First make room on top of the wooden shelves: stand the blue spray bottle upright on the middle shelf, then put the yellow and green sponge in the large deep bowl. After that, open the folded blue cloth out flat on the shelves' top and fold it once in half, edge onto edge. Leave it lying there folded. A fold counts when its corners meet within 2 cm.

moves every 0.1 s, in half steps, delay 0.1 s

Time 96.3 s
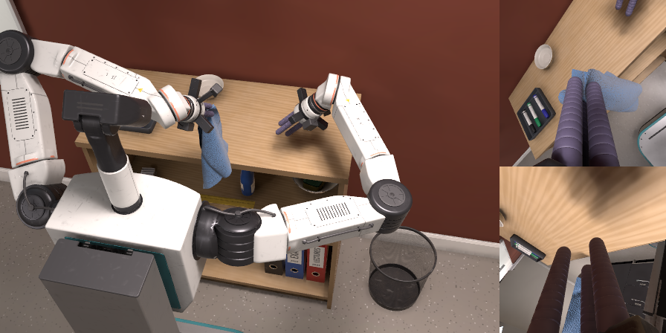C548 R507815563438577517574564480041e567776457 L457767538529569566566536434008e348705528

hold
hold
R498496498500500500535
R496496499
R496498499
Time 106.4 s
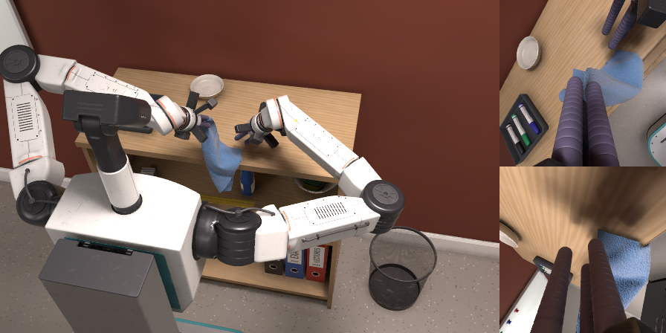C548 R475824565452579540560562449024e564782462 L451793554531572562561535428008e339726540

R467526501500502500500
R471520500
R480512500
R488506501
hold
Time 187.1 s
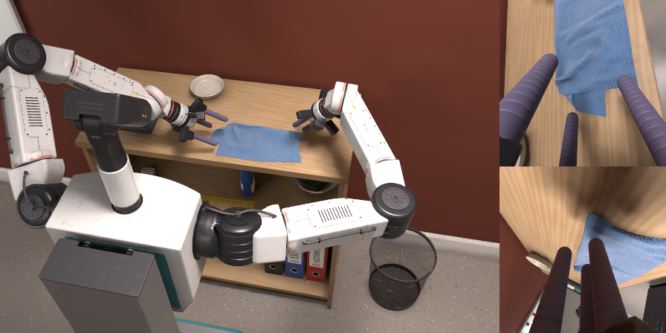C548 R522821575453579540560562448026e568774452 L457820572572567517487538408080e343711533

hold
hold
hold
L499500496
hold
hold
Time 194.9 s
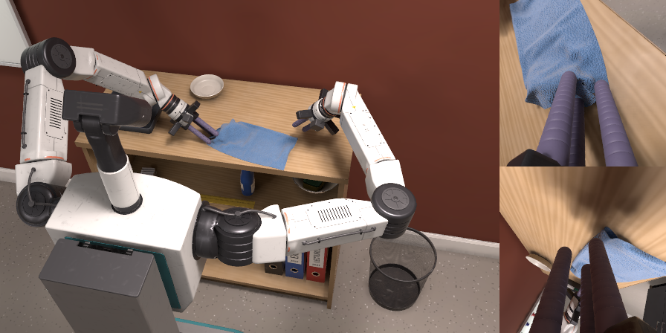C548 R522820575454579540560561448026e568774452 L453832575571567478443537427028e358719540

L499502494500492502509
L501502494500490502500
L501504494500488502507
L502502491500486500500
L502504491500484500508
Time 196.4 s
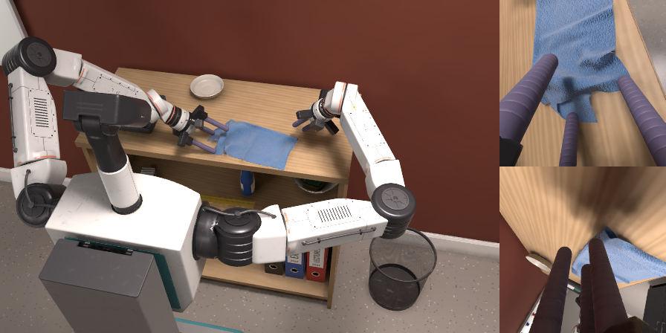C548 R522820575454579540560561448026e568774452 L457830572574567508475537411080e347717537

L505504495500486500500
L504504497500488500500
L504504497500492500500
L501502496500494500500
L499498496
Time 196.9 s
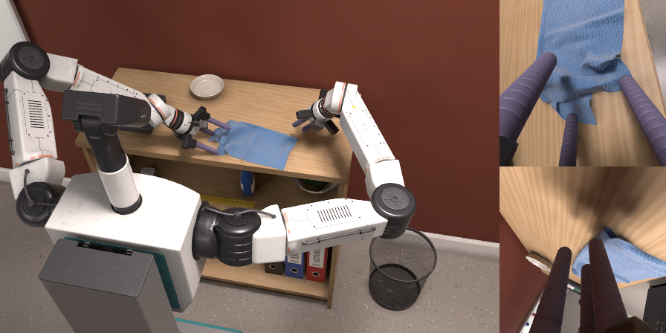C548 R522820575454579540560561448026e568774452 L459829572572568515485537408084e341722539

L500492498
L500480498
L499468496
L497466496
L498468498
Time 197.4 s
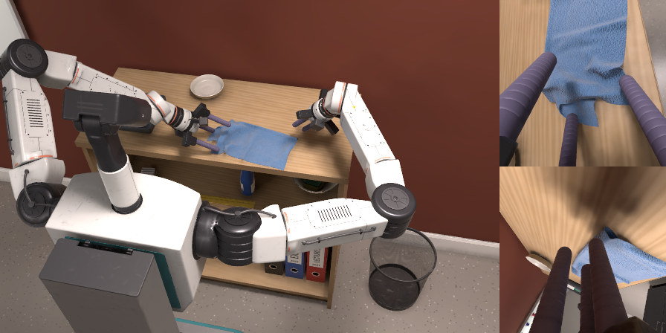C548 R522820575454579540560561448026e568774452 L459825571572567516486537408084e341719537

L498476498
L500484498
hold
hold
L498498498
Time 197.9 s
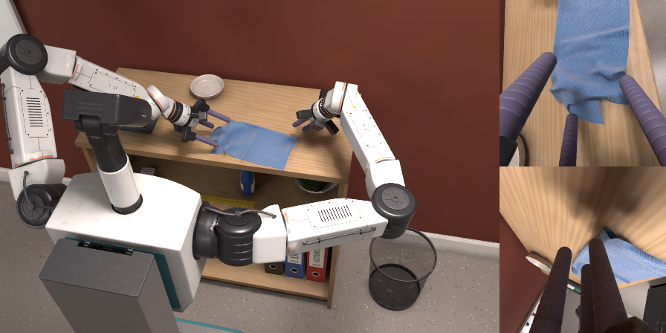C548 R522821575454579540560561448026e568774452 L459820571572568516486537408084e344712533

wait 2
R497498496502496500500 L498498498500496500500
R494498493504492497500 L500500498500492500497
R490498490507486494500 L499500496498484500500
R487498486511480494504 L501500496498478502493
R486500482513474493500 L501502496498472502500
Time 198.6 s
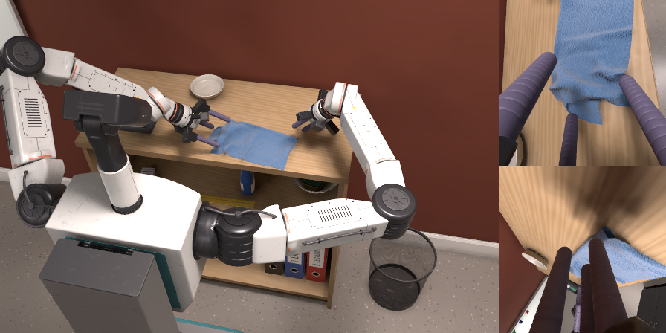C548 R521821574453579540564562454026e568774451 L459821571570568520492536407083e340716535

R486500481515472493507 L504500497496468503496
R486500481515470493500 L502500498496466503500
R485498479515470493503 L503500495498466502496
R483500479515470493500 L501502494498466502500
R483500479515470493503 L501500496498466502497
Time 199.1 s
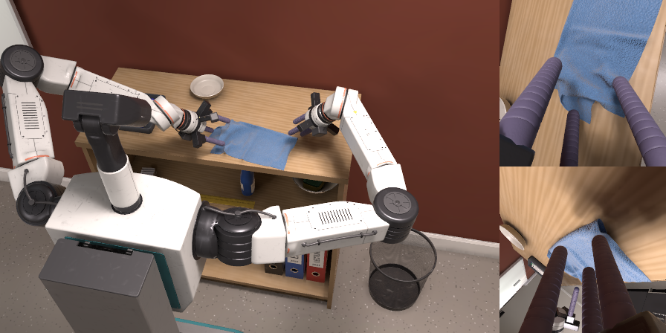C548 R518821569448577537577561482036e569774448 L460821571559571538519534408069e338726540

R484500481516470490500 L501500496498466502500
R484498481516470490503 L501502494496466503495e552492505
R483500479515470493500 L501500494496466503500
R485500479515470493503 L499502494497466505497
R485500479515470493500 L501500494499466504500e565484497
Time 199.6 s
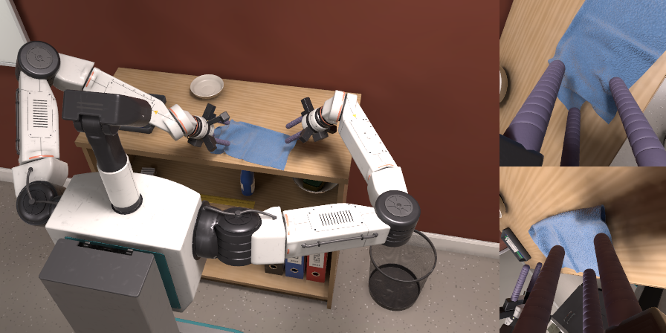C548 R514822563443576533582555515042e569773446 L461822570543574553547532418061e350724541

R483500479515470493503 L500500492499466504497
R483500479514470491500 L498506492496470503500
R485500479514470491503 L500512492498474502500
R483500479515470493500 L500518492498482502500
R483502479515470493500 L502524491498488502500
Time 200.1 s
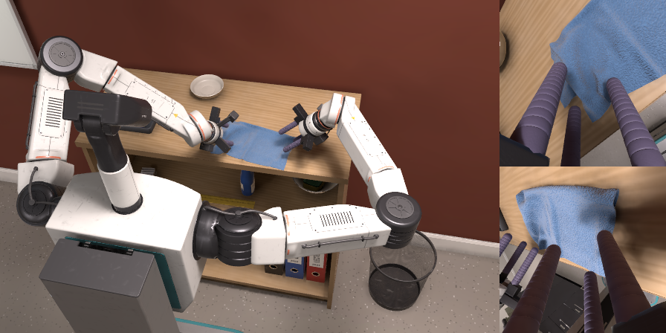C548 R510822558440576527577544546051e570773445 L462824568523576561568532434055e367719539

R486506481512472491500 L503526493e526520507
R486510482511476494503 L501524494e515524511
R483516487509484496500e498512502 L499518496
R485522489505490497500 L500510498
R488524490502494498500 L498504498
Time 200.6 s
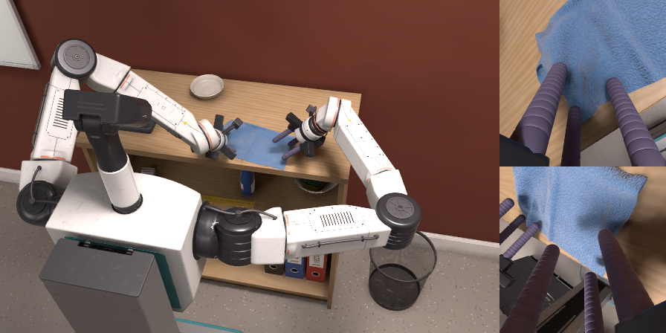C548 R507825553439576522566533568054e570774444 L463831567519577561571532438055e373723540

R491522494 L498502498500500500497
R493518495
R496512499
R498508498
hold
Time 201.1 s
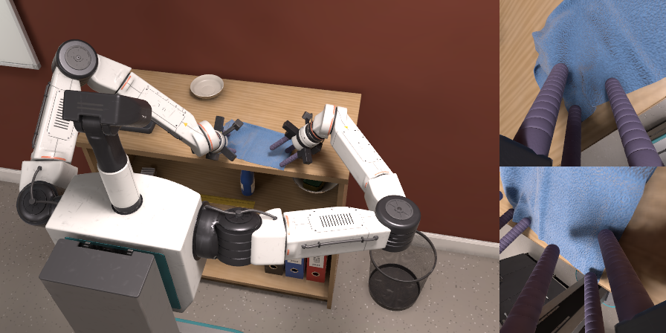C548 R505831552439577521564532570054e570776444 L463831566519577561571532438052e374723541

R498502498
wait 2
L498502500
R498502500498500500494 L500502500500498498495
R500504502
R502504502500500500490 L502504498500500500490
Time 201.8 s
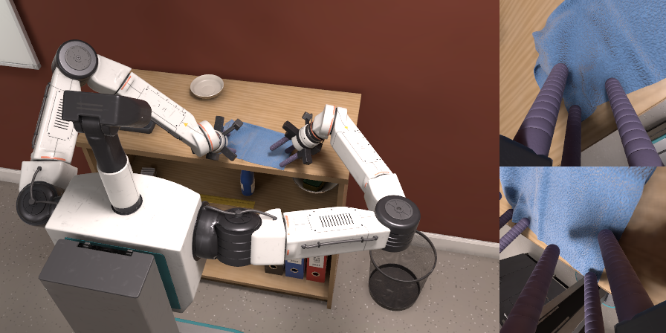C548 R505831552439577521564532570049e569776444 L463831567519576562572532438052e374723541

R500504502500500500494 L503504495
R500502502498502500492 L505502493500500500493
R503504504 L505504493
R503502504500500500494 L503502493500500498494
R503504504 L503502493
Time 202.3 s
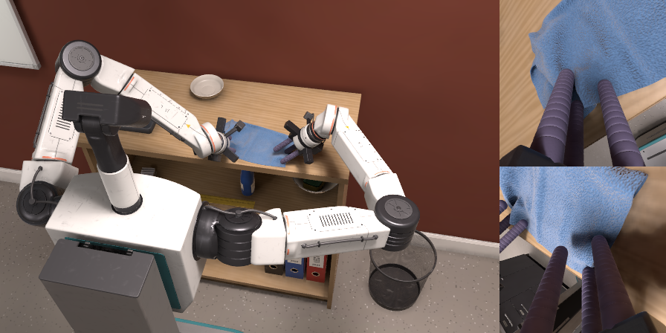C548 R506832553439577521564532569030e569776445 L464832566519576562572532438030e376723540

R501502504500500500494 L503502495500500500494
R503504504 L503504495
R503502504500500500494 L503502493500500500494
R503504504 L503502493
R503502504498500500494 L503502493500500500494
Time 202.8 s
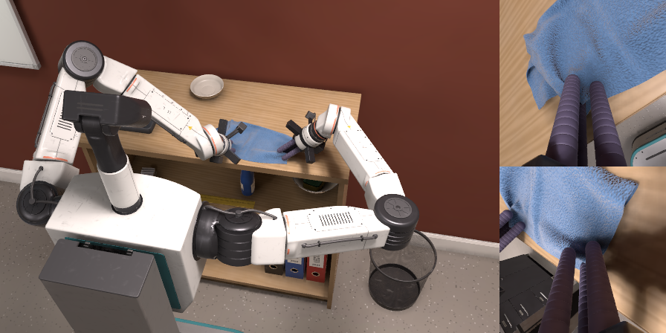C548 R507833555439576521564532570016e569776446 L466833564519576562572532439016e378724540

R503504504 L505504493
R503502504500500498497 L503502495500500498497
R503504504 L501502496
L501502496
hold
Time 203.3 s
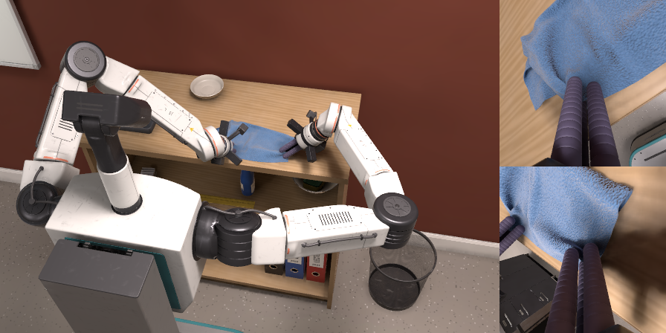C548 R508833556439576521564533570009e569777447 L467833563519576562572532439009e379724540

hold
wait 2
R500502500500500500495 L498502498498500500495
hold
hold
L500500498
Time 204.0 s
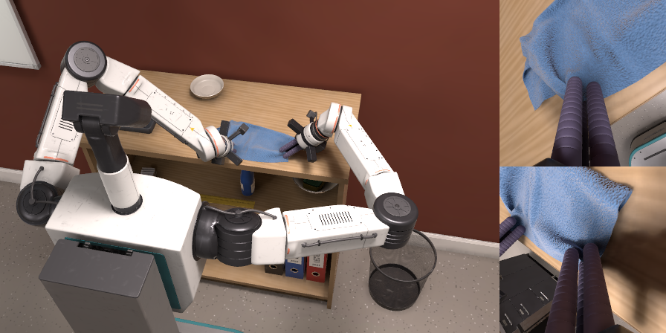C548 R508833556438576521564533570009e569777447 L467833563519576562572532439009e379724540

hold
R500500500 L498500498
L498498498
R498494500 L498492500
R498484500 L498484502
R498472502 L501474504e490494500
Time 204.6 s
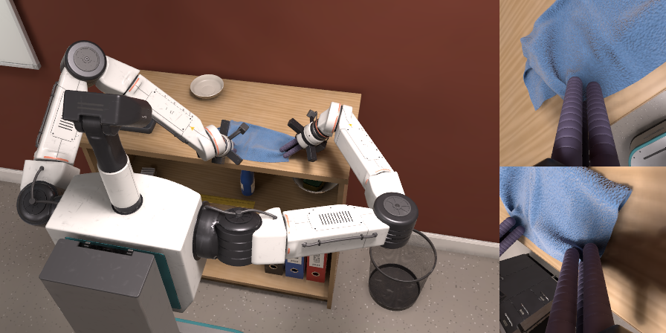C548 R509832556439576520564533569009e569777447 L467832563519577561572532438009e379723540

R496464503 L501466504e489490498
R496464503 L499464506e489486496
R496466503 L501466504e491488496
R498472500 L501472504
R498480500 L499478504
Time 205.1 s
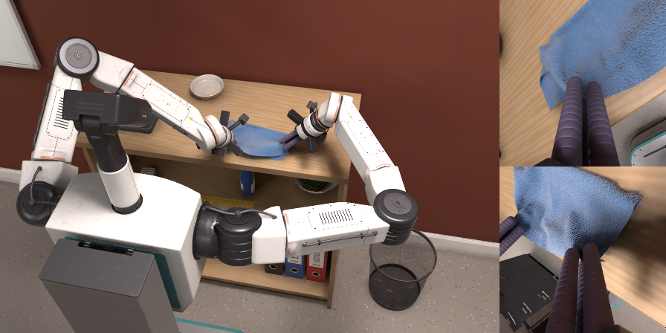C548 R509824557439576521564532570009e569774448 L468824565519577561572532438009e376720538

R498488500
L498496498
hold
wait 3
R498492498 L498492502500502500500
R496486503 L501484506
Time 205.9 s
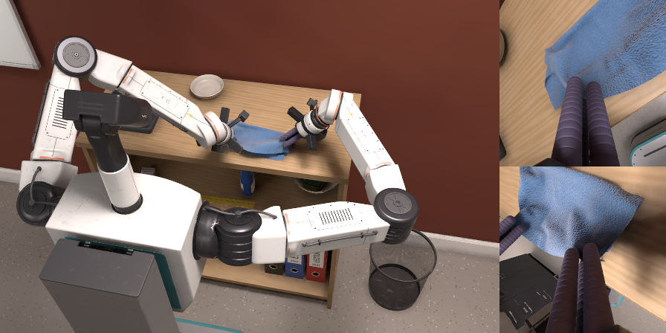C548 R509822558439576521564533570009e569774448 L468822565519577561572532438009e375718538

R497476507 L502472512498504500500
R500468508 L504462518498506500500
R500460510 L505450522498506500500e474496501
R499456513 L505444523498506500500e474498501
R499454515500500498500 L506444527498508500500e476498501
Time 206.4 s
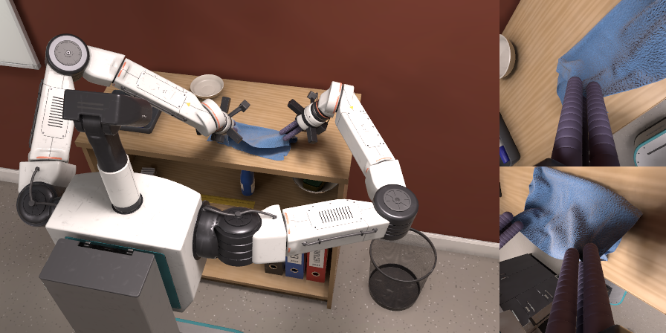C548 R509815560439576521564533569009e569772450 L470814570521578560569531435008e370716537

R501454516 L506446529498508500500e478500503
R502458520502502500500 L509448533496510501500
R503460524 L512450536496512503500
R505462525500504500500 L512454538496512503490
R506464527e491498533 L513456540496512501500
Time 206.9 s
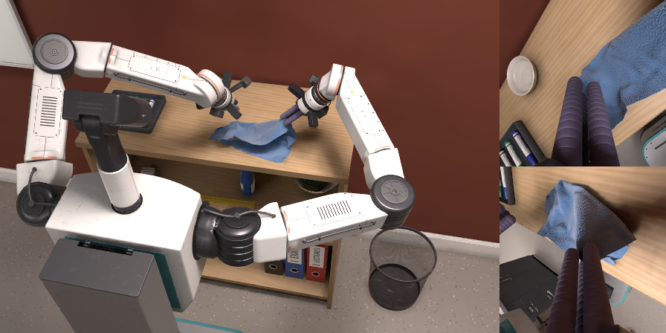C548 R510804565439576522565532569009e568769456 L472799579524580555562531428008e364715537

R505472523500504500500 L509468533496510501500
L503484514
R498496500
hold
hold
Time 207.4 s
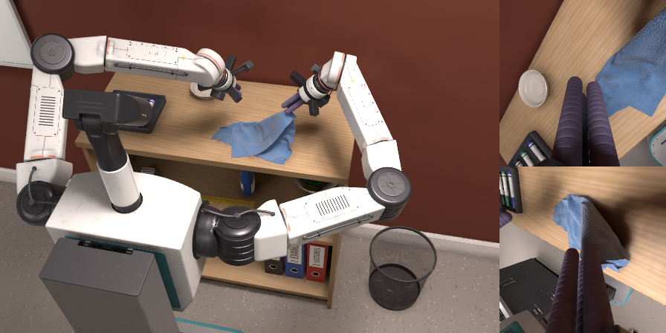C548 R511799570440577523567533567009e566769460 L475793586527582551557529423008e362717538

hold
hold
hold
L498498498
hold
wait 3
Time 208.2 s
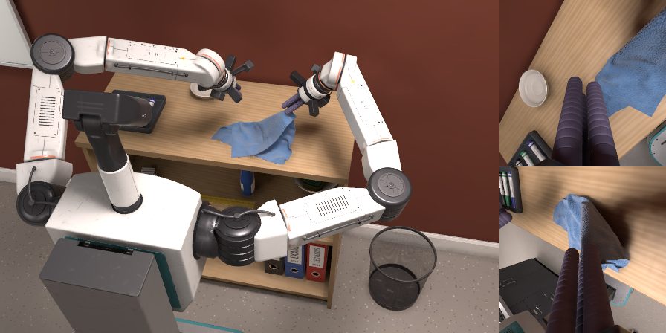C548 R511799570440577523567532567008e566769460 L475793586527581551557529423008e362717538

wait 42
R497498496 L498508490502502500506
R495500495 L498520482504502497510
R495504495 L498538470505502495509
R492508493 L499552457507504494521e506514509
R490510492 L499568447511506494500e511522512
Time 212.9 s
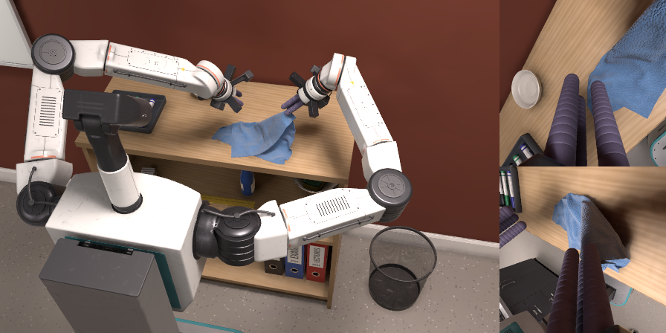C548 R511799570440577523567532567008e566769460 L475800581530579553557530423018e362717538

R492510489 L500576443513506493530e519526512
R492510491 L501572445511506494500e523528513
R492508493 L500560453509506494505e521530514
R492506493 L497542466507504494500e517524511
L497526478e514518507
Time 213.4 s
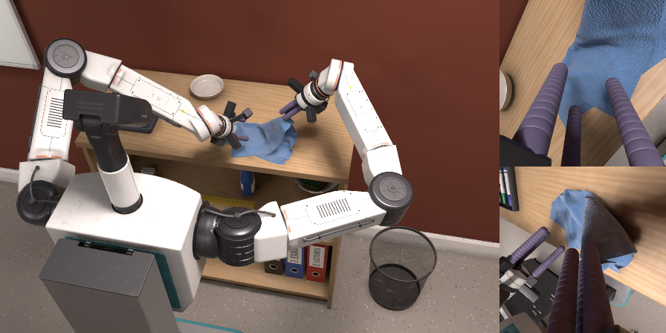C548 R509803568440577523567532567008e567770458 L476819567537572559554535423053e367723541

R495498497 L498512488e507510505
Le503508504
R498498498
hold
L498498498502500500500
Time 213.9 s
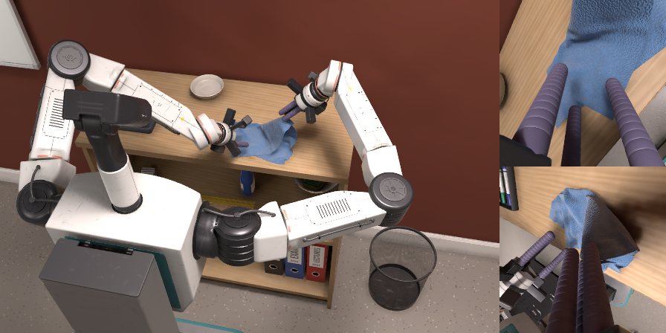C548 R509803567440577523567532567008e567770458 L476821565538571559554535424053e368725542

L500506498
L500514498
L502524498500498500500
L504532497
L504528497500498500500
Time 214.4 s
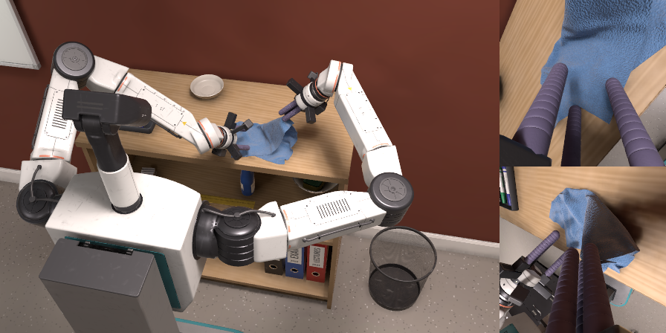C548 R509803567440577523567532567008e567770458 L476826565537571560555535424053e371727543

L502522498e514522507
L499516496e508520507
L498510498e503516505
L498506498e505510503
L498502498
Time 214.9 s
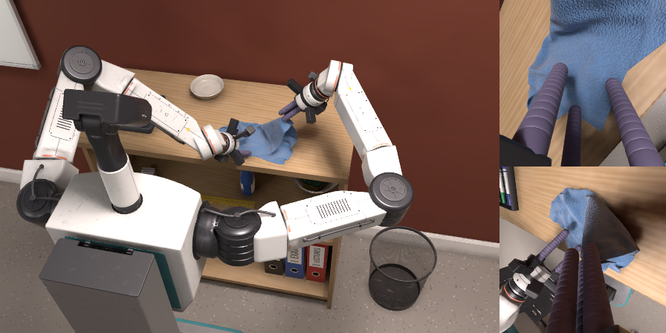C548 R509803567440577523567532567008e567770458 L477831565537571560555536425053e373731544

L498502498
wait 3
L498502498500498500495
L499504496
L501504494500500500490
L501504494
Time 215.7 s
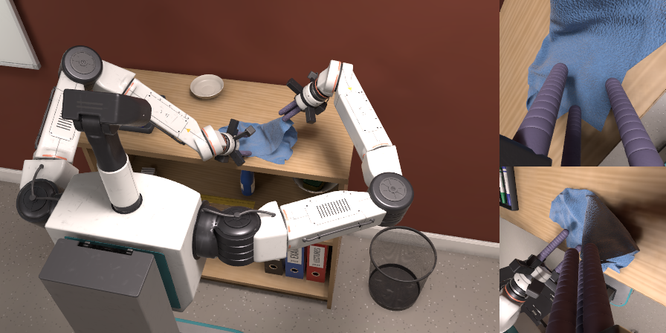C548 R509803567440577523567532567008e567770458 L477831565537570561556536425052e374731544

L501502494500500500492
L503504493
L503502493500500500495
L502504491
L501502494500500500494
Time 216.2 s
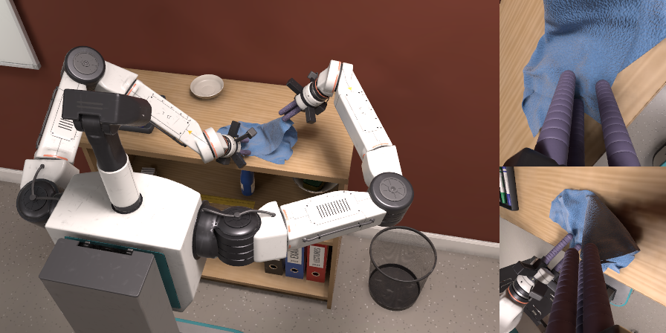C548 R509803567440577523567532567008e567770458 L478832563537570561556536425029e376732544

L501504494
L503502493500500500494
L502504491
L501502494500500500494
L500504492
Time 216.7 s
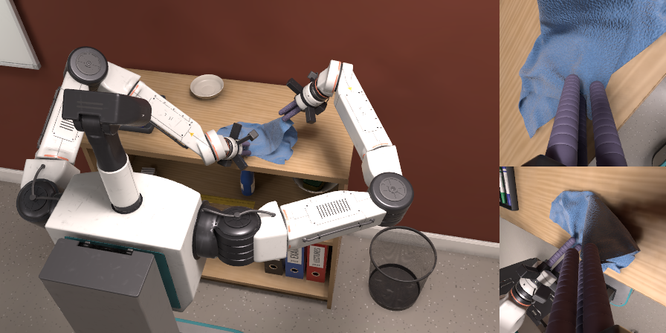C548 R509803567440577523567532567008e567770458 L479833562537570561556536425016e378732544

L503502493500500500497
L503502493
hold
L499504496
hold
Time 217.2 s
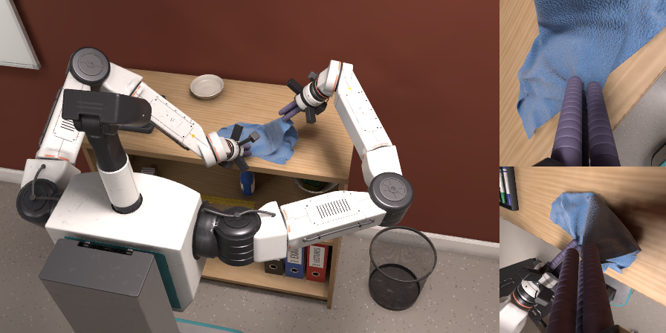C548 R509803567440577523567532567008e567770458 L480833561537570561556536425009e379732544

hold
L498502498498500500495
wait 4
L497500496
L498498498
L498494500
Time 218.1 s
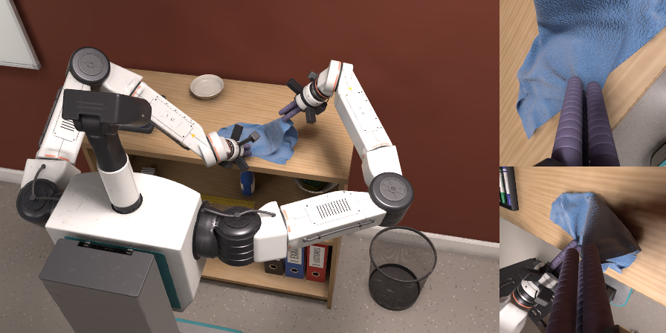C548 R509803567440577523567532567008e567770458 L480833560537570561556536425009e379732544

L496486503e492500502
L497474507e486496501
L496468509
L496466511500500500490
L496468511
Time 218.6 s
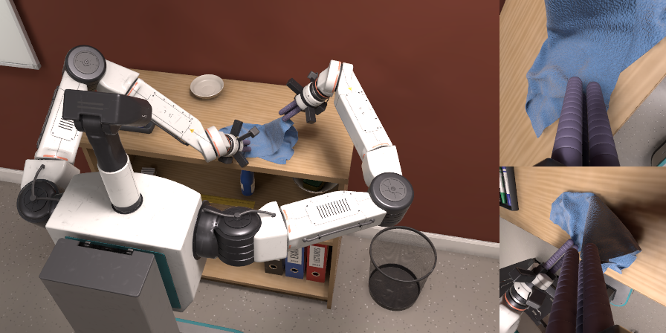C548 R509803567440577523567532567008e567770458 L480829562537571561556536425009e376730543

L497476507
hold
hold
L498498498
hold
hold
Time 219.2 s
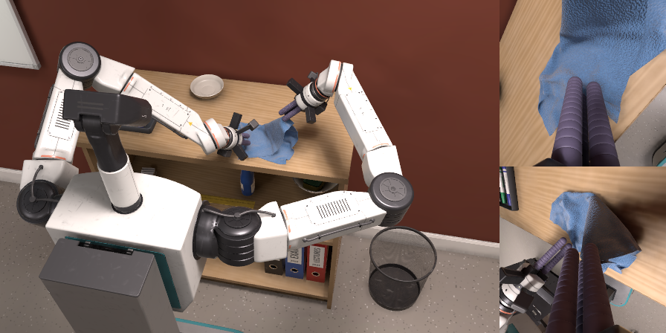C548 R509803567440577523567532567008e567770458 L480824564536571561556536425008e375727542

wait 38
L498498498500504500500
L496496499500508500508
L492496502498516500500
L492494502498522502510
L490494502498528502504
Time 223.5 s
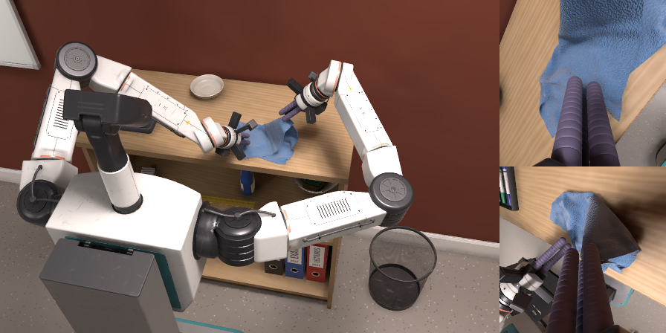C548 R509803567440576523567532567008e567770458 L479824564540571558550536421009e371727543

L490494502498530500500e447512509
L490494502498532500505e446512507
L490494502498534502514e453504502
L488494502498532502500e461498498
L488494501498532502508e466492495
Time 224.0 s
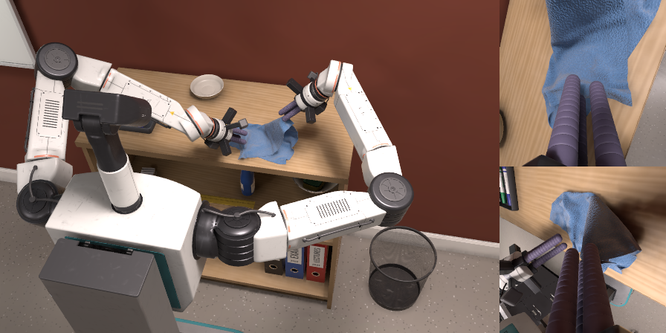C548 R509803567440577523567532567008e567770458 L477823565553573543525535410025e358728544

L488494501498532502500e476488493
L490494500498532502507
L490494500496528503500e505462483
L492494500498522500500e512462481
L492496500500518500500e508478488
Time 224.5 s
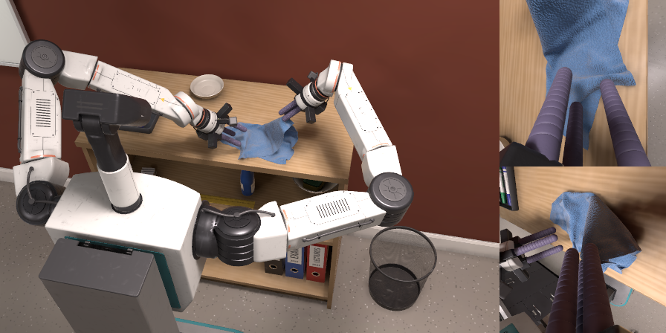C548 R509803568440577523567532567008e567770458 L475822566561575525496534406040e352722541

L491498498500514502500e507488492
Le516482490
Le524478489
Le526478488
L506498499502502498507e546464478
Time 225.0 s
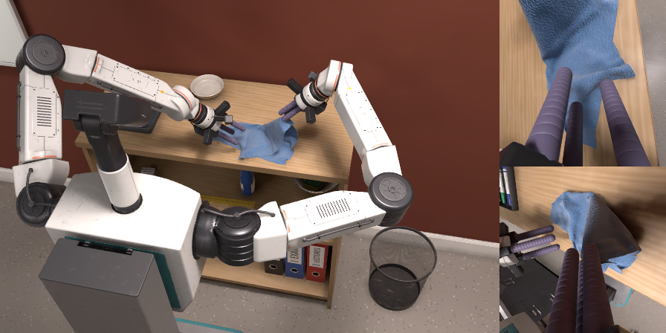C548 R509803568440577523567532567008e567770458 L474821566563575519487534407040e355715537

L511496502503504495500e579442457
L504496497502508498500e601432436
L484500493496510503500e597438428
L476502493495512505500e580456442
L485498497499510504500e545482472
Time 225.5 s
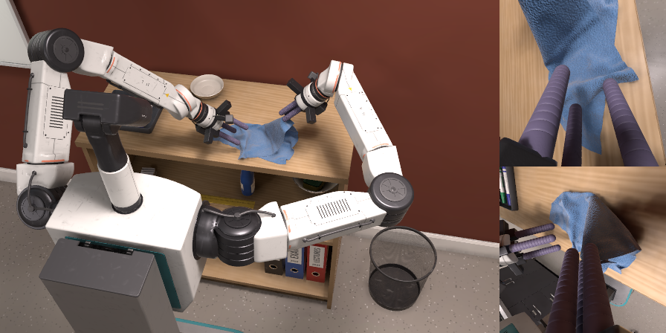C548 R509803567440576523567533567008e567770458 L474821566565574515482534408047e374700524

L492498500500510502505e530496486
L492496502500514502500e528498488
L492496500498520502500e529502492
L492496500498518500500e524504497
L491498498498512500500e516506499
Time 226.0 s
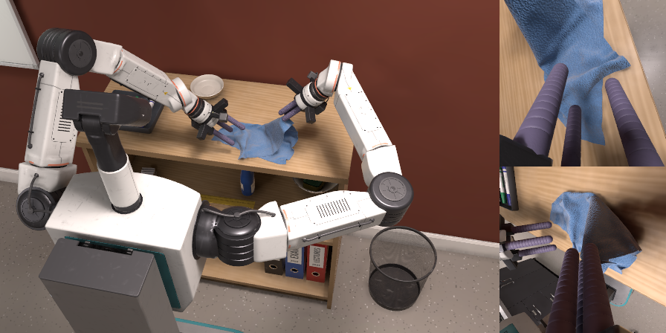C548 R509803568440577523567532567008e567770458 L472820566564576506469533411052e381697519

L494498499500506500500
hold
hold
hold
hold
L509502492504506499500
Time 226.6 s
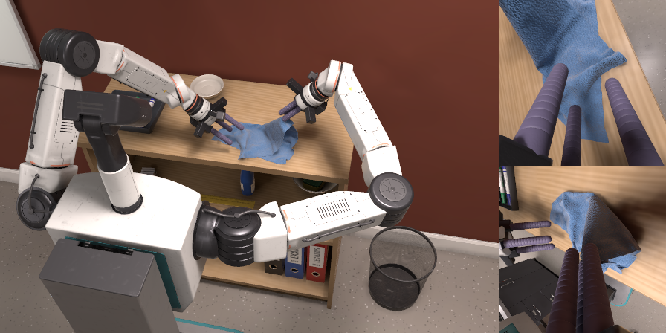C548 R509803567440577523567532567008e567770458 L471820566564576502464532413052e383698519

L517510484510512500500
L526518478514516499500
L533522475516520499500e499530533
L530522477514518499500e490534539
L519522484512514498500e487534535
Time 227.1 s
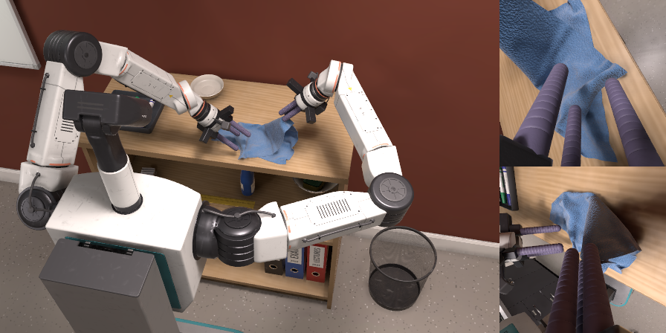C548 R509803567440577523567532567008e567770458 L477824562565576501453540421052e382702523

L508520490e494530528
L501518496502502500500e498524521
L498514498e501518514
L498510498
L496504499
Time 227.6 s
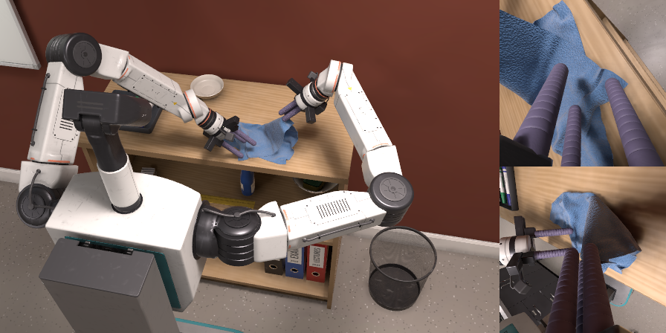C548 R509803567440577523567532567008e567770458 L480830560565576501449545427052e380708530

L490500500
L486502503
L484500503
L482500502
L482502502
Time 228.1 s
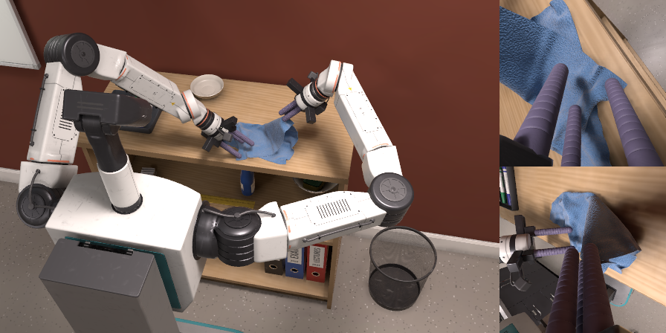C548 R509803567440577523567532567008e567770458 L478830561565576501449545427051e378709531

L486500503
L488500501
hold
hold
hold
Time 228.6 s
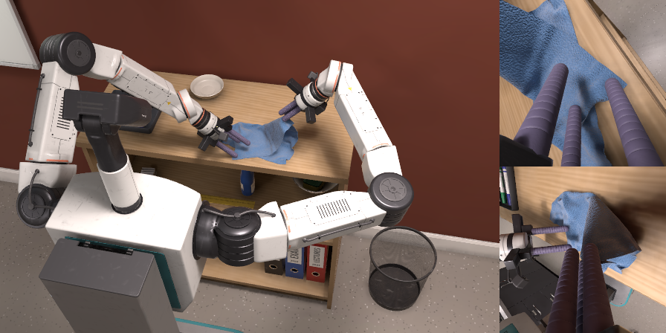C548 R509803567440577523567532567008e567770458 L476830562565576501449545427051e375708531

L498502500498498500500
L496502501494494501500
L494504501490490502500
L496506503488488501500
L496504501488490501500
L496504501492494502497
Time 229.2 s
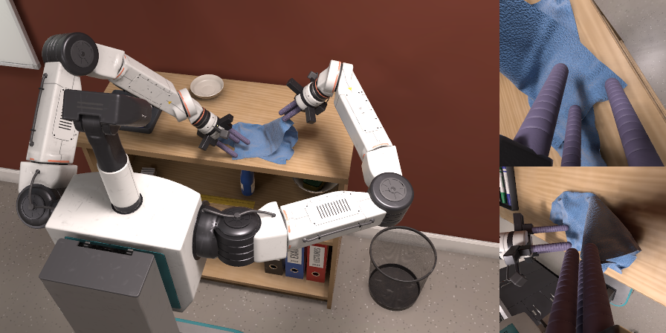C548 R509803567440577523567532567008e567770458 L475831562565576499454539420051e378708530

L496504501
L496504503500498500490
L497502505
L495502507502500500494
L495502505
